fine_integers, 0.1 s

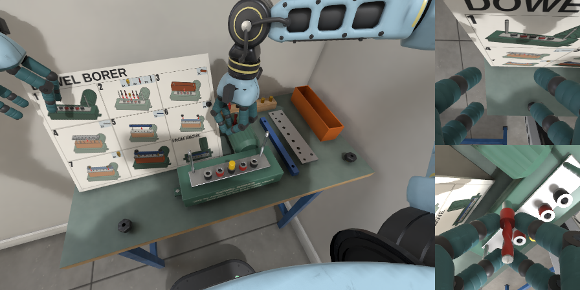R 417 -146 964, -9 13 -99, -79 -62 -1, 9, tips 18 -12 130, 19 12 131, -19 4 129, -19 -8 129. L 510 240 1054, 0 0 -100, 0 -100 0, 45, tips 19 30 131, 19 -30 131, -19 -30 131, -19 30 131. Base. Head -17 52. Camera 126 -22 1295, 59 -18 -79, -29 -96 0
41697,-14614,96370,-27453,13379,2175,861,1834,-1242,13050,1857,1240,13066,-1857,449,12862,-1857,-763,12903,50954,23968,105444,31410,12,-55,4477,1857,3050,13107,1857,-3047,13129,-1857,-3047,13129,-1857,3018,13112,0,0,0,-2952,9065

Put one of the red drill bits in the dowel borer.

35589,-9692,95134,-28068,12205,2507,0,1836,-462,12760,1857,-8,12572,-1857,-201,12570,-1857,-118,12626,50932,23934,105463,31417,10,-16,4463,1857,3039,13027,1857,-3084,13143,-1857,-3084,13143,-1857,3089,13140,-3,-2,0,-2932,9069
